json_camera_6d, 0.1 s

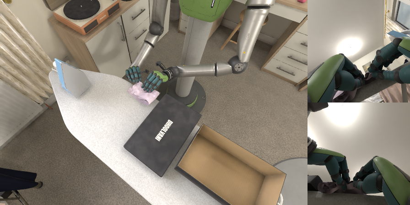R -75 -116 844, 31 71 -63, -2 -65 -76, 0, tips 14 39 125, 21 51 126, 4 50 125, -13 47 122, -28 49 109. L -47 -80 819, -70 71 -8, 18 29 94, 0, tips 14 -38 126, 20 -51 126, 3 -49 126, -12 -47 122, -28 -49 109. Camera 1588, -2 -46 -89
{"right": {"position": [-0.075, -0.116, 0.844], "rotation": [0.951, -0.248, 0.186, -0.023, -0.655, -0.755], "gripper": 0.000, "thumb": [0.014, 0.039, 0.125], "index": [0.021, 0.051, 0.126], "middle": [0.004, 0.050, 0.125], "ring": [-0.013, 0.047, 0.122], "little": [-0.028, 0.049, 0.109]}, "left": {"position": [-0.047, -0.080, 0.819], "rotation": [-0.689, -0.645, 0.330, 0.181, 0.288, 0.940], "gripper": 0.000, "thumb": [0.014, -0.038, 0.126], "index": [0.020, -0.051, 0.126], "middle": [0.003, -0.049, 0.126], "ring": [-0.012, -0.047, 0.122], "little": [-0.028, -0.049, 0.109]}}

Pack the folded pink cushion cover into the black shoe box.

{"right": {"position": [-0.075, -0.118, 0.839], "rotation": [0.952, -0.246, 0.182, -0.040, -0.691, -0.722], "gripper": 0.000, "thumb": [0.017, 0.058, 0.118], "index": [0.020, 0.039, 0.121], "middle": [0.004, 0.045, 0.123], "ring": [-0.013, 0.047, 0.122], "little": [-0.028, 0.049, 0.109]}, "left": {"position": [-0.047, -0.080, 0.819], "rotation": [-0.689, -0.646, 0.328, 0.179, 0.286, 0.941], "gripper": 0.000, "thumb": [0.017, -0.058, 0.119], "index": [0.020, -0.039, 0.122], "middle": [0.004, -0.043, 0.124], "ring": [-0.012, -0.048, 0.122], "little": [-0.028, -0.049, 0.109]}}
